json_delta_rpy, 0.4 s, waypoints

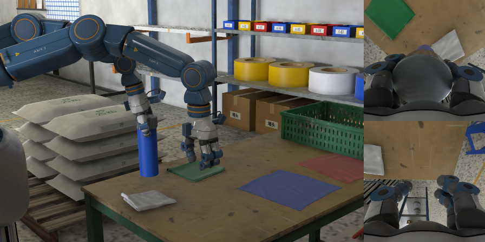R 450 -598 206, 1 1 -100, -4 -100 -1, 40, tips 0 -32 116, 15 31 117, -15 30 117. L 518 -262 206, 19 -14 -97, -61 -79 0, 53, tips 0 38 115, 16 -37 117, -16 -38 117. Camera -348 -1528 633, 60 76 -26, 78 -63 -2

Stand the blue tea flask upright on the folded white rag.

{"right": {"position": {"x": -0.1, "y": 0.1, "z": 0.1}, "thumb": {"thumb_x": 0.0, "thumb_y": 0.2, "thumb_z": 0.0}, "index": {"index_x": 0.0, "index_y": -0.1, "index_z": -0.1}, "middle": {"middle_x": 0.0, "middle_y": 0.1, "middle_z": -0.1}}, "left": {"position": {"x": -50.6, "y": -65.3, "z": -0.4}, "rotation": {"roll": 0.1, "pitch": 0.1, "yaw": -4.9}, "grip": 0.33, "thumb": {"thumb_x": 0.0, "thumb_y": -15.5, "thumb_z": -5.0}, "index": {"index_x": -2.0, "index_y": 12.0, "index_z": -3.0}, "middle": {"middle_x": 2.0, "middle_y": 12.0, "middle_z": -3.0}}}
